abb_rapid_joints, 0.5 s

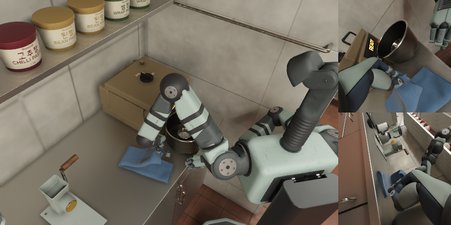R joints 69 -3 62 110 -14 40 -127, 253 253 53, 28 48 -83, -6 87 49, 0, tips 18 37 68, 14 40 105, 5 37 63, -8 34 56. L joints 147 24 -61 132 -55 -9 -84, 317 379 128, -1 1 -100, -84 54 2, 0, tips 14 -29 105, 16 -45 106, 5 -38 53, -8 -36 47. Torso joints 773. Camera -389 519 1086, 69 -17 -71, -19 -98 5
T_ROB_R: MoveAbsJ [69.3,-2.8,61.5,109.8,-14.0,39.9,-127.3], vmax, fine, tool0;
T_ROB_R: g_MoveTo 0.0;
T_ROB_R: Set_thumb [17.5,37.3,67.6];
T_ROB_R: Set_index [14.5,40.0,104.5];
T_ROB_R: Set_middle [4.9,37.0,62.9];
T_ROB_R: Set_ring [-8.5,33.9,55.8];
T_ROB_L: MoveAbsJ [146.9,24.0,-61.1,132.1,-55.3,-9.3,-84.4], vmax, fine, tool0;
T_ROB_L: g_MoveTo 0.0;
T_ROB_L: Set_thumb [13.7,-29.0,105.2];
T_ROB_L: Set_index [15.6,-44.7,106.1];
T_ROB_L: Set_middle [5.5,-37.7,52.8];
T_ROB_L: Set_ring [-8.3,-36.1,47.0];
Set_torso [772.7];

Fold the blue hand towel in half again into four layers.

T_ROB_R: MoveAbsJ [69.7,-0.5,60.5,113.7,-15.9,41.3,-129.2], vmax, fine, tool0;
T_ROB_R: Set_thumb [17.5,37.6,68.1];
T_ROB_R: Set_index [14.5,39.2,104.3];
T_ROB_R: Set_middle [4.8,36.6,63.4];
T_ROB_R: Set_ring [-8.2,33.6,56.4];
T_ROB_L: MoveAbsJ [140.3,25.8,-56.7,135.0,-51.9,-1.4,-87.4], vmax, fine, tool0;
T_ROB_L: Set_thumb [14.0,-47.4,98.4];
T_ROB_L: Set_index [16.6,-26.5,98.0];
T_ROB_L: Set_middle [5.5,-37.7,52.7];
Set_torso [771.8];
